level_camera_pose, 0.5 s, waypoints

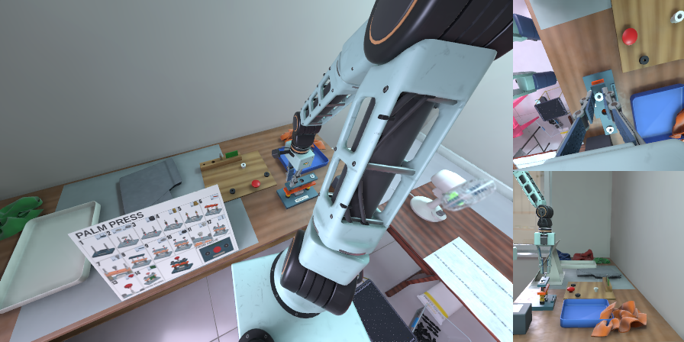R 145 578 420, 0 100 0, -39 0 92, 19. Base. Camera 736, 0 78 63, 100 0 0
R536644355500600500461500592019 B500500500

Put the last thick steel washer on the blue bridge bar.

R537645355500600500461500592000
